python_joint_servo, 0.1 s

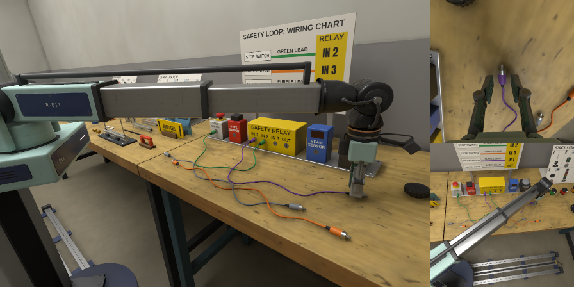R joints 23 87 248 226 0 -87 14, 908 -365 28, 0 0 -100, -60 -80 0, 32. Torso joints 611. Base. Camera 487 -793 381, 17 92 -37, 97 -22 -10
arm.servo_j([0.403, 1.522, 0.248, 0.226, 0.003, -1.526, 0.238])
arm.gripper.move(0.032)
torso.move(0.611)
base.move(0.000, 0.000, 0.000)

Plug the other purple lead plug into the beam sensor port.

arm.servo_j([0.402, 1.510, 0.248, 0.226, 0.003, -1.513, 0.238])
